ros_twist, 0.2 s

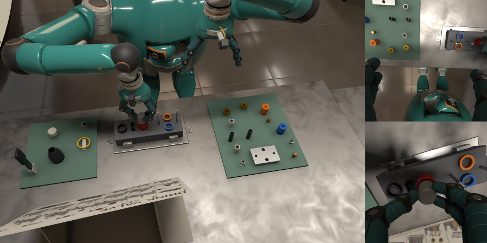R 451 -125 112, 1 4 -100, 20 98 4, 17, tips 0 -18 145, 12 16 146, -12 16 146. L 431 86 289, 0 0 -100, 0 -100 0, 126, tips 0 75 145, 12 -74 147, -12 -74 147. Base. Camera 979 -81 821, -56 9 -82, 16 99 1

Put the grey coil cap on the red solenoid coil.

right_twist: {linear: {x: 0.000, y: 0.000, z: 0.000}, angular: {x: 0.00, y: -0.01, z: -0.73}}
right_gripper: {position: 0.002}
right_thumb: {thumb_x: 0.000, thumb_y: 0.000, thumb_z: 0.000}
right_index: {index_x: 0.000, index_y: 0.000, index_z: 0.000}
right_middle: {middle_x: 0.000, middle_y: 0.000, middle_z: 0.000}
left_twist: {linear: {x: 0.000, y: 0.000, z: 0.000}, angular: {x: 0.00, y: 0.00, z: 0.00}}
left_gripper: {position: 0.126}
left_thumb: {thumb_x: 0.000, thumb_y: 0.000, thumb_z: 0.000}
left_index: {index_x: 0.000, index_y: 0.000, index_z: 0.000}
left_middle: {middle_x: 0.000, middle_y: 0.000, middle_z: 0.000}
cmd_vel: {linear: {x: 0.000, y: 0.000}, angular: {z: 0.00}}
